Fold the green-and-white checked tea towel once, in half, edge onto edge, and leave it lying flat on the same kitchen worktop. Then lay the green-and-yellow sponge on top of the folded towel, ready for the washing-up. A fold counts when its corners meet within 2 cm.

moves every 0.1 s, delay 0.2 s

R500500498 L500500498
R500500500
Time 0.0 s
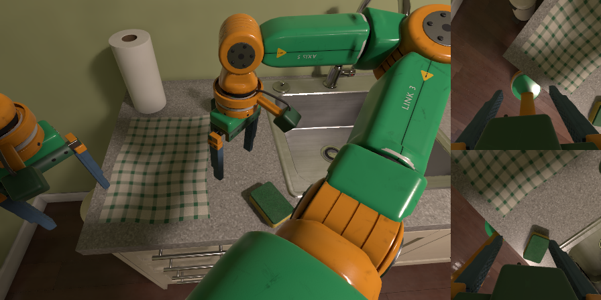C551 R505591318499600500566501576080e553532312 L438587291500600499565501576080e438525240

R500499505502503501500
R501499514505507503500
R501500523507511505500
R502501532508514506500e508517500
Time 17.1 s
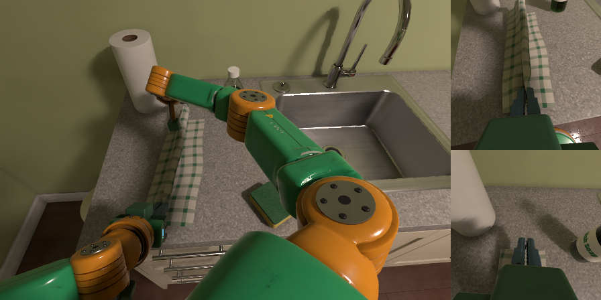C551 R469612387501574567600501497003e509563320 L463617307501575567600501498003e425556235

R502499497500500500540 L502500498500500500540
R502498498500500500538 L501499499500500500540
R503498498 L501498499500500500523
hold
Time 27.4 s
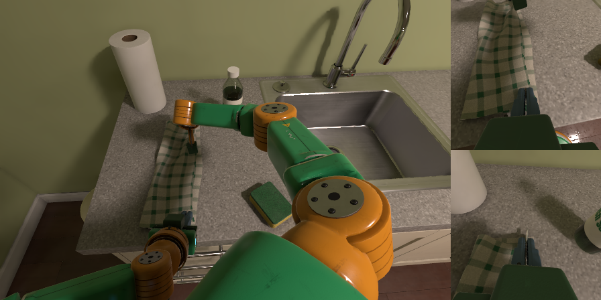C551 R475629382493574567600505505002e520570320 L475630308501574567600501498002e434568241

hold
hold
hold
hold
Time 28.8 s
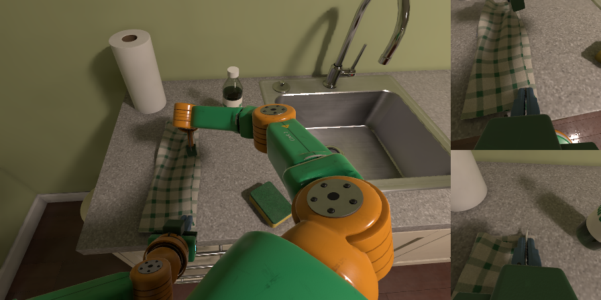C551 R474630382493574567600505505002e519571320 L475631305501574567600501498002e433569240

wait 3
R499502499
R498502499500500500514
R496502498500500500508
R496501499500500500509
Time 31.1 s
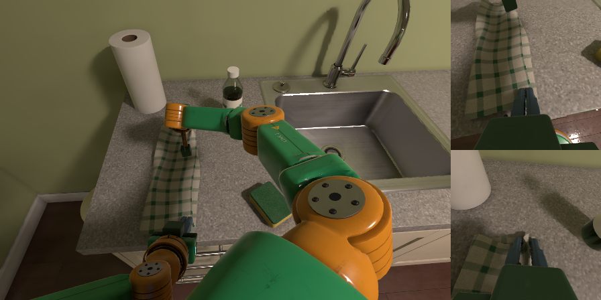C551 R471630381496574567600502505015e514571319 L475631305501574567600501498002e432569240

R500500498500500500496
hold
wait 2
R500499498500500501500
R501500498500500503500
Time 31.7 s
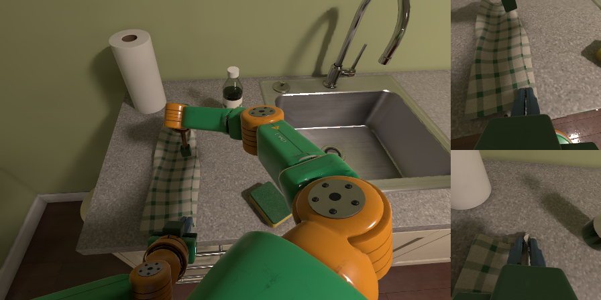C551 R471630381496574567600502505012e514571319 L475631305501574567600501498002e432569240

R501501499500500504500
R500501499500500504500
hold
L500503498
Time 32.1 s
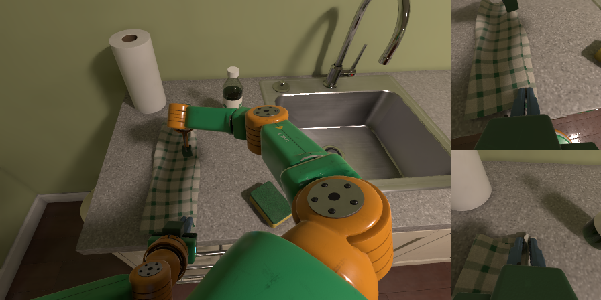C551 R471630381492574567600506505011e516571319 L475631305501574567600501498002e432569240

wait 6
R500501499
R499502499
R498502499
R497502498500500500508
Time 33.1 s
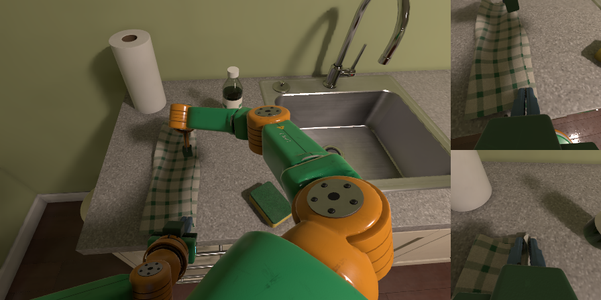C551 R471630381491574567600507505011e517571320 L475631305501574567600501498002e432569240

R495502499500500499500
R495502499500499499515
R495503499
R496503500499500499508
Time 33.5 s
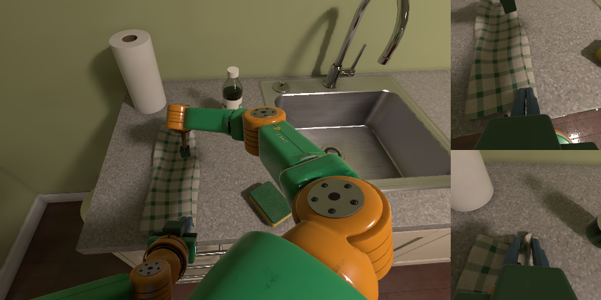C551 R470630381492573567600506505027e515571319 L475631305501574567600501498002e432569240

R496503500
hold
R498503500500500500500
hold
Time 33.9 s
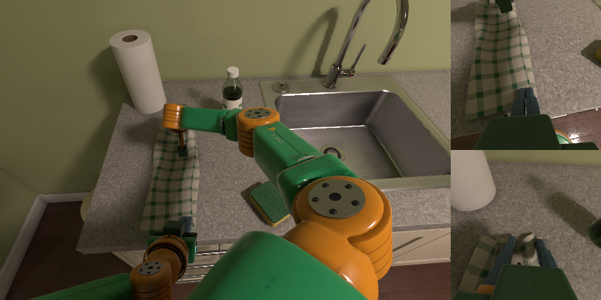C551 R468630382493574567600505505036e512571319 L475631305501574567600501498002e432569241

hold
hold
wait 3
R503502499
R506502499
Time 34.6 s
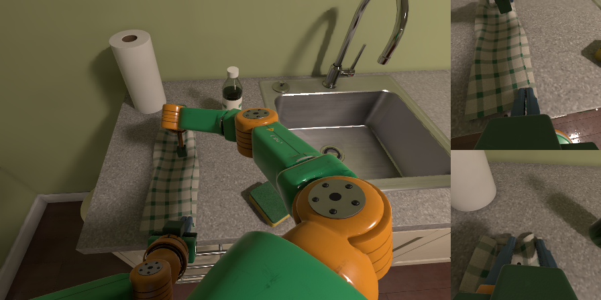C551 R468630382493573568600505505036e512572319 L475631305501574567600501498002e432569241

R508503499
R509502499 L500502499
R506500499 L500500499
R503496500499500500506 L500496499499500500523
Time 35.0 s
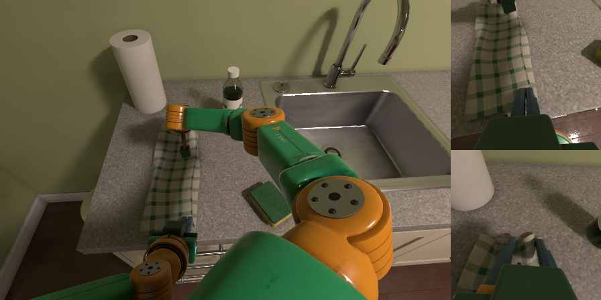C551 R471630382493573568600505505035e515571320 L475631305501574567600500497002e432569241

R501488499500500499500 L501489499
R501481498500500498514 L501482499500500501534
R501476497500499498500 L501476498
R501476497500499497500 L500476497
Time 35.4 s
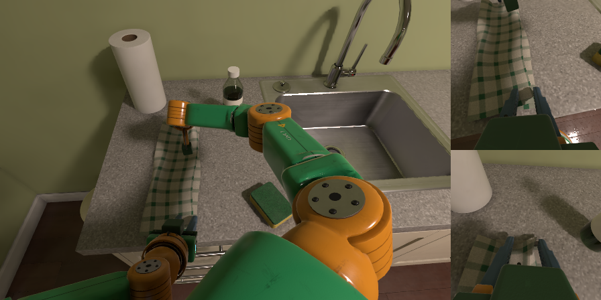C551 R472627381494574567600504505049e518570319 L475627304501575566600501497035e432567240

R500485498 L499485498
hold
hold
hold
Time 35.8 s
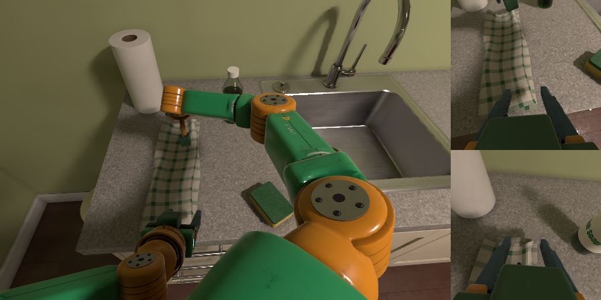C551 R472619381495574567600501506049e518566321 L475619304501575566600501498051e431561241

R500504497501501500470 L499492497500500500503
R500509497501501500460 L497483496500499499506
R500513497501501500471 L493480494498495499500
R502514497 L488482491496492499503
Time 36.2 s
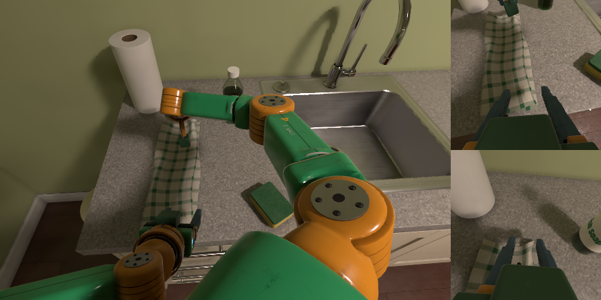C551 R471621381496574567600501505024e518567321 L475617304501575566600501498057e430560241

R504513497 L482482487495490499500e492489494
R506512497 L477482483495489499503
R507510497 L474483479495489500500
R507508497 L472484478495490500503
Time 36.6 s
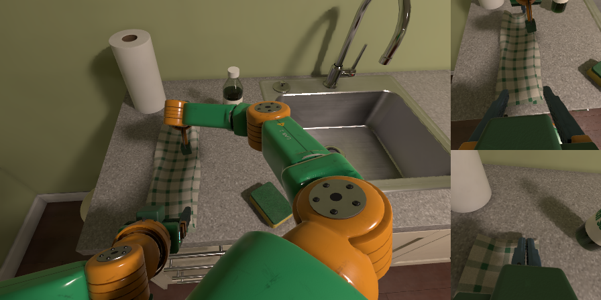C551 R473627380496573568600501504002e517570320 L468609299495579561600499510063e428554239

R508505498 L470487477495491499500
R509502499 L469490476496491499500
R508501499 L469491477496491500500
R507501500 L471491478496492500504
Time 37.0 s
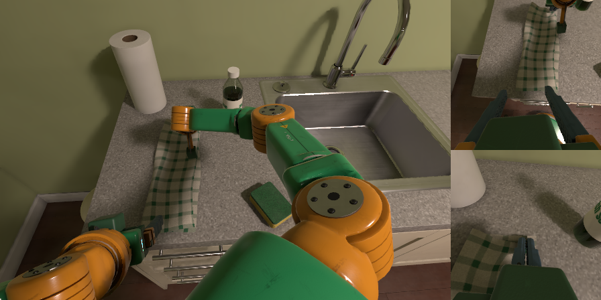C551 R476630380496573568600501505002e519571320 L456602290488583555597499524066e421549232

R505497500 L474493479496493500500
R503492499499500500523 L476495481496494500500
R501484498 L481496483497495500500
R500479496 L486496486498496501500
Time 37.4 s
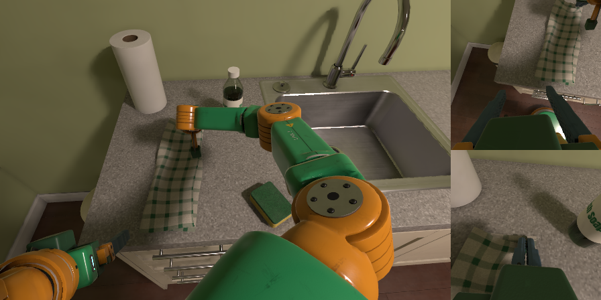C551 R478629381496574568600501505004e522570320 L444599281483586549594499534070e415545220

R500485497 L492498491
L497500496
hold
hold
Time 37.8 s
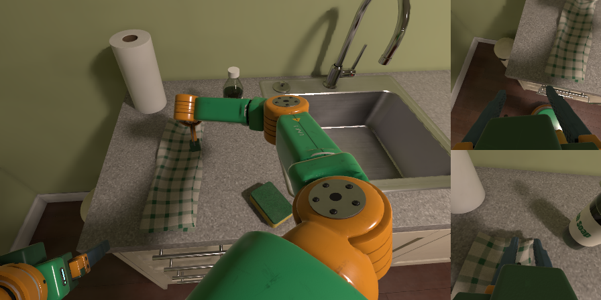C551 R478623380496574567600501505025e524567322 L438597276481587546593501537070e413544213

R500500498
hold
L501500497
hold
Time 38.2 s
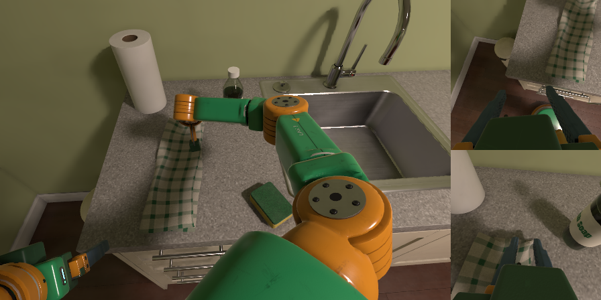C551 R478623380496574567600501505025e524567321 L438598276481587546593501538070e413544213

L500500498
hold
hold
R503489494500499500512
R507480489499499499522
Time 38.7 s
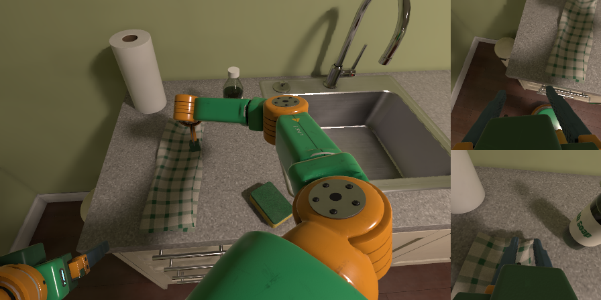C551 R478623380496574567600501505025e524567321 L438598276480587546593501538070e413544213

R513480482494497498500
R517484475489494497512
R522488468486492496500
R526491462485492495511
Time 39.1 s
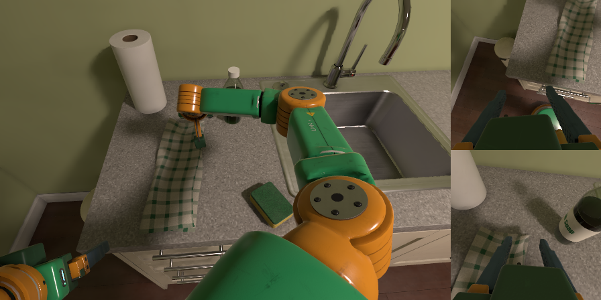C551 R482616375495578563600500509057e530564322 L438598276481587546593501538070e413544213

R528492458485492495500
R529493456486493495510
R530494454486493495500
R532495453486493494500
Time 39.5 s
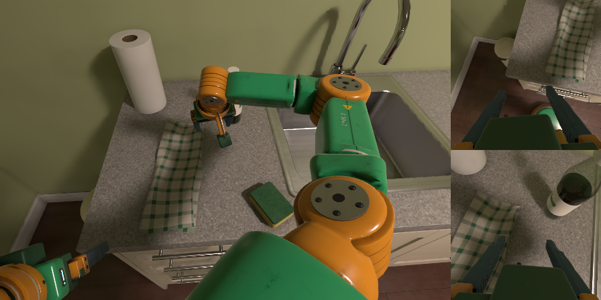C551 R493611359493589545598497521079e543558321 L438598276481587546593501538070e413544213

R533496453486493495500
R533498453485493495500
R532501454485493494500
R531503455485492494500
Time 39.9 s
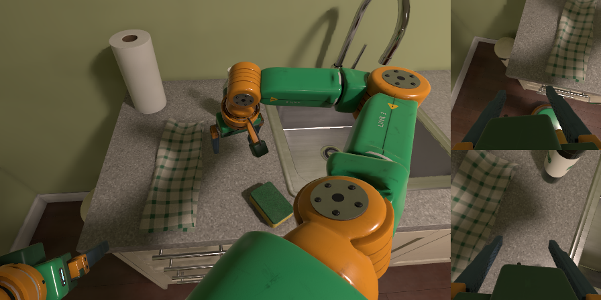C551 R507609340495596527594496533080e556551315 L438598276481587546593501538070e413544213

R530504457484492495500
R528504461484492495500
R523505466485492494500
R517506472486493495500e502501497
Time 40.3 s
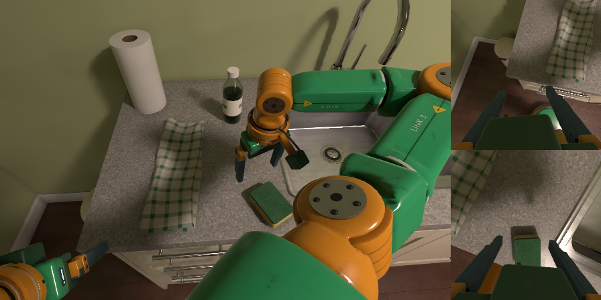C551 R520610322500600506589497545080e565545306 L438598276481587546593501538070e413544213

R511508480488495496500
R507508488492496497500
R503505494496498498500
hold
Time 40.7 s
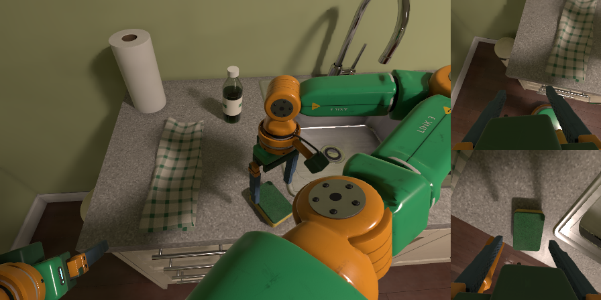C551 R526612313507599488585501553080e567543304 L438597276481587546593501538070e413544213

hold
R502507499500499500500
R503515500
R503521500
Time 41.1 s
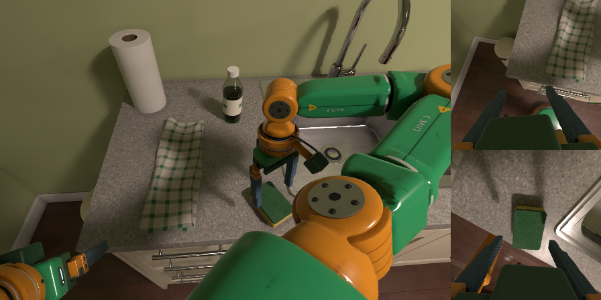C551 R527614312508599486584501554080e566544305 L438597276480587546593501538070e413544213

R503524499
R502521498
R502516497501500500497
R501509498
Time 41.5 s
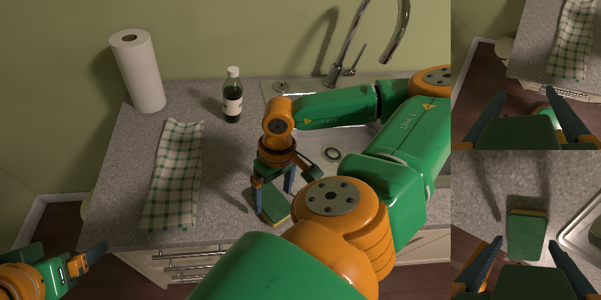C551 R528624312509599485584501555080e565545306 L438597276480587546593501538070e413544213

R500504499
R499502500500500500497
R500501500
R501501499500500500497
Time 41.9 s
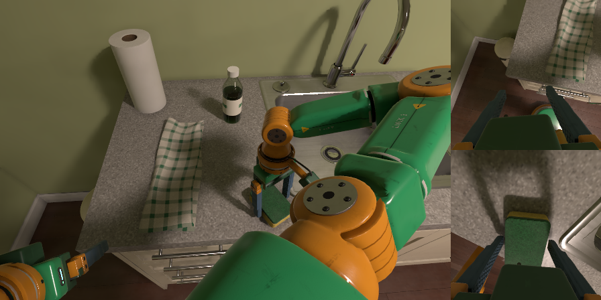C551 R528627312509599486584501555074e564546308 L438597276480587546593501538070e413544213

R501501499
R500501499501500500497
R499501498
R499500498500500500497
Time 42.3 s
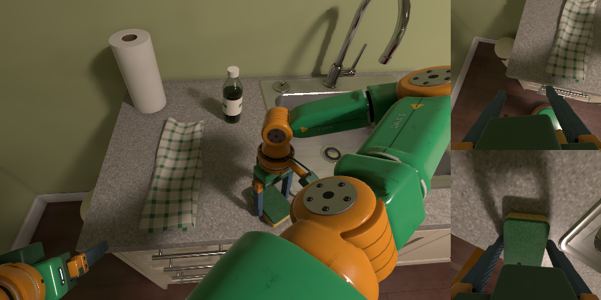C551 R529628313509599485584501555068e564546308 L438597276480587546593501538070e413544213

hold
R500500499500500500497
hold
R501500499500500500497
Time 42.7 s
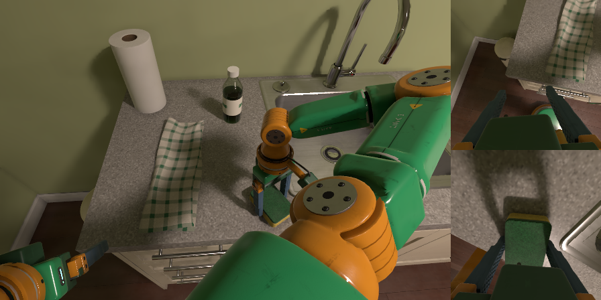C551 R528628312509599486584501555062e564546308 L438597276480587546593501538070e413544213

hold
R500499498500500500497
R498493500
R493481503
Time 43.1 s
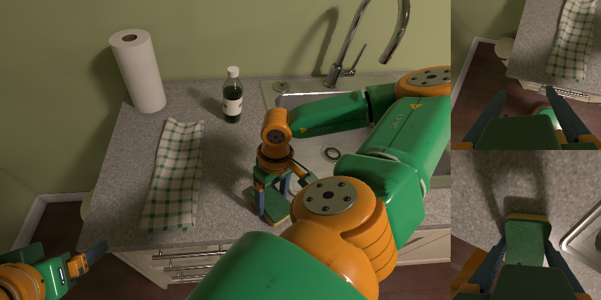C551 R528628312509599485584501555058e564546308 L438597276480587546593501538070e413544213

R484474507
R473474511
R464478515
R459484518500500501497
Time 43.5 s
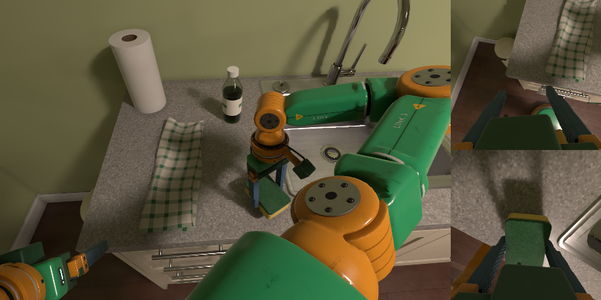C551 R523620315509599486584501555063e563546309 L438597276480587546593501538070e412544213

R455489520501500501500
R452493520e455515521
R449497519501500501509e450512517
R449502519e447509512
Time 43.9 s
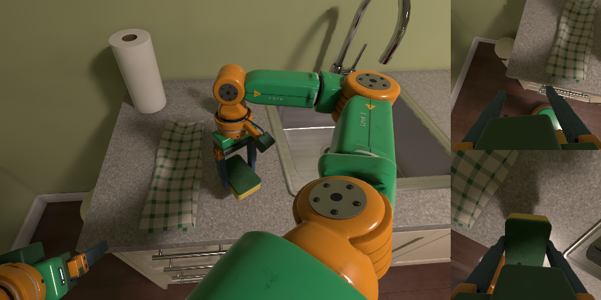C551 R505613323509598485584501555064e550555318 L438597276480587546593501538070e413544213

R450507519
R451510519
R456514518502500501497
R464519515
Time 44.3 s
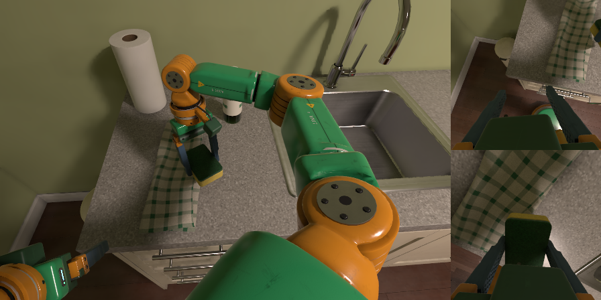C551 R484615332509598484584501555064e527559323 L438597276480587546593501538070e413544213

R474522510503500502497
R485521505
R494516502
R498507500
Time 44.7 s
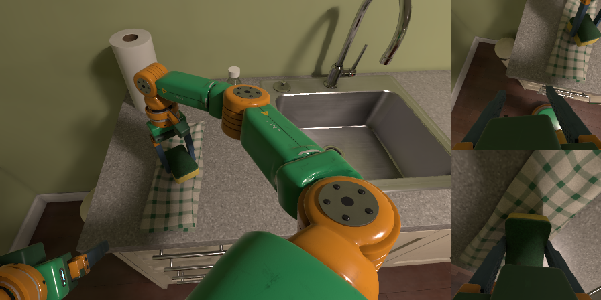C551 R471624338509598484584501555059e507561319 L439597276480587546593501538070e414544213

hold
hold
hold
R501500498500500500515
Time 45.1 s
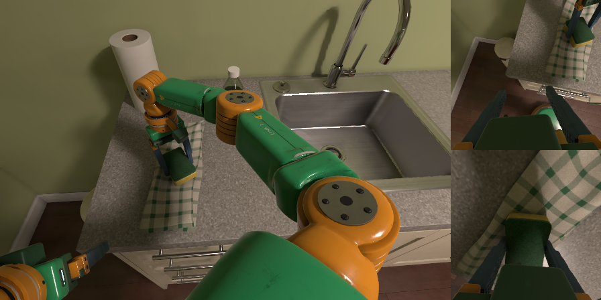C551 R469627338508599486584501555059e504563318 L438597276480587546593501538070e413544213

hold
hold
R501499499
hold
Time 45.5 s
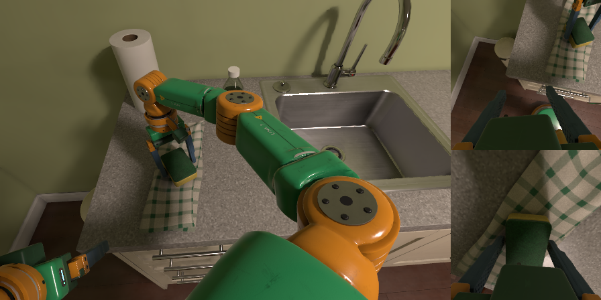C551 R469627338508599486584501555074e504563318 L438597276481587546593501538070e413544213

hold
R500492499
R500479500
R501468499502500501500
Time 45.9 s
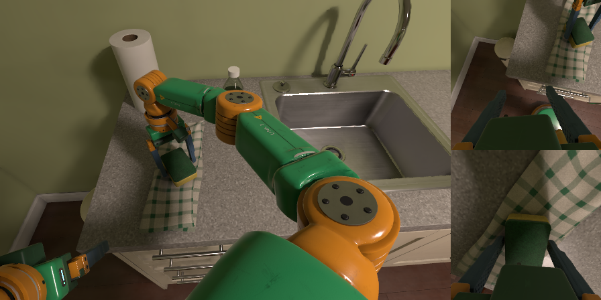C551 R469626339508599486584501555074e504563318 L438597276480587546593501538070e413544213

R504461495504500503500
R507460492507500506500
R510460490510500508500
R510464489510500508500
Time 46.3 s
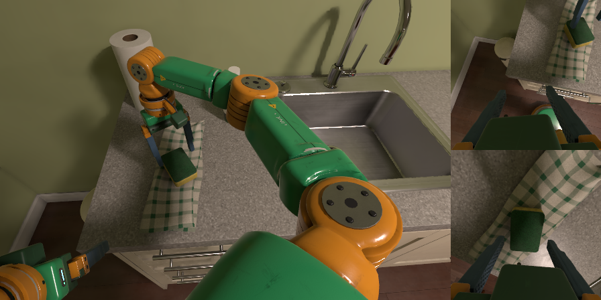C551 R470612338504599491584501555074e509558321 L439597276481587546593501538070e413544213

R508470490508500507500
R505481492505500505500
R502492495
hold
